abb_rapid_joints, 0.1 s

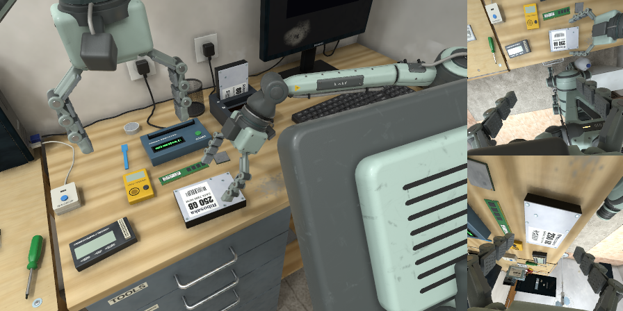R joints 109 34 -101 100 -61 55 -25, 539 46 69, 5 57 -82, -100 9 0, 116. L joints 145 38 -102 85 -47 115 -128, 445 184 330, 0 0 -100, 0 -100 0, 116. Torso joints 205. Camera 97 219 579, 66 -33 -68, -48 -88 -4
T_ROB_R: MoveAbsJ [109.5,33.7,-100.9,100.5,-60.5,54.8,-24.6], vmax, fine, tool0;
T_ROB_R: g_MoveTo 116.0;
T_ROB_L: MoveAbsJ [145.0,37.6,-102.2,84.6,-47.5,115.2,-128.0], vmax, fine, tool0;
T_ROB_L: g_MoveTo 116.0;
Set_torso [204.6];

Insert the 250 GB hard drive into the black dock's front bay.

T_ROB_R: MoveAbsJ [109.0,33.7,-101.1,100.6,-61.0,54.3,-24.5], vmax, fine, tool0;
